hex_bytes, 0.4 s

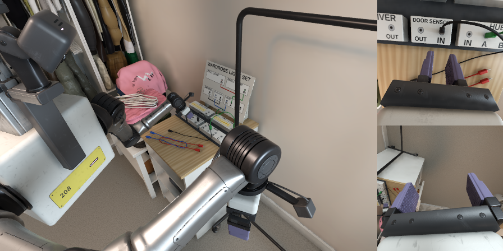R 68 441 245, 0 100 0, -40 0 -92, 94. L -94 806 1105, 36 88 31, 54 8 -84, 26. Base. Camera 937, -7 63 78, 99 12 0

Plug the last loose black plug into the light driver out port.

80080080080080080000074F7BE767865580A6493B800800800
